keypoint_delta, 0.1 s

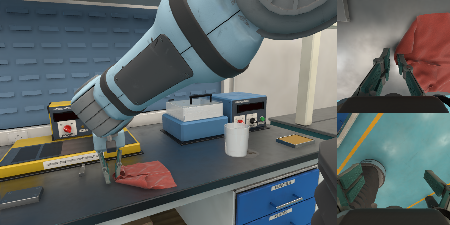R 833 159 411, 0 100 0, 93 0 -37, 120. L -184 315 604, -3 100 9, 94 0 34, 16. Camera 339, -1 21 98, 100 4 0

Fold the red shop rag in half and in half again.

R500500500 L491492497499501499499500499
